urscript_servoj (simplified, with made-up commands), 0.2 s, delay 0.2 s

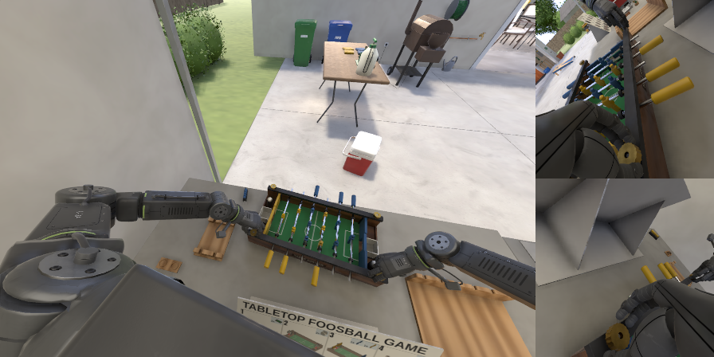R joints 72 55 -114 85 127 -56 -112, 398 -260 103, 1 1 -100, -48 87 0, 35, tips 12 15 104, 21 62 105, 4 63 105, -8 35 49, -18 34 45. L joints 37 63 -77 109 72 -31 -26, 385 189 101, 0 0 -100, -41 91 0, 18, tips 13 -25 104, 20 -54 105, 6 -56 105, -8 -36 47, -18 -35 43. Torso joints 859. Base. Camera 127 28 747, 62 24 -75, 36 -93 0
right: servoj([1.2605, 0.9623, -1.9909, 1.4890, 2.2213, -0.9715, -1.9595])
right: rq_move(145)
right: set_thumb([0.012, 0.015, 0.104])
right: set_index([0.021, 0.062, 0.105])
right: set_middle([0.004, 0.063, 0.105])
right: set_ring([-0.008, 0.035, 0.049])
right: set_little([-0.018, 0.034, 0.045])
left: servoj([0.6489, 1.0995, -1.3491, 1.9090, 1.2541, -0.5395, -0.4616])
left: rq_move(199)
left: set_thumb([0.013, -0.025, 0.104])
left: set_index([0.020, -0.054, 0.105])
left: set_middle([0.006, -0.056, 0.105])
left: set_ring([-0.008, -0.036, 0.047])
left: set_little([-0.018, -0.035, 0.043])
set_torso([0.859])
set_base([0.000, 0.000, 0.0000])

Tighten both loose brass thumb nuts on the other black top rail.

right: servoj([1.3342, 0.7041, -2.0920, 1.3708, 1.9914, -1.3592, -2.5100])
right: rq_move(132)
right: set_thumb([0.012, 0.014, 0.104])
right: set_index([0.020, 0.065, 0.105])
right: set_middle([0.005, 0.066, 0.105])
right: set_ring([-0.008, 0.034, 0.053])
right: set_little([-0.018, 0.034, 0.048])
left: servoj([0.6494, 1.1017, -1.3485, 1.9114, 1.2552, -0.5400, -0.4614])
left: rq_move(246)
left: set_thumb([0.014, -0.038, 0.100])
left: set_index([0.019, -0.048, 0.103])
left: set_middle([0.005, -0.050, 0.103])
set_base([0.000, 0.000, -0.0001])
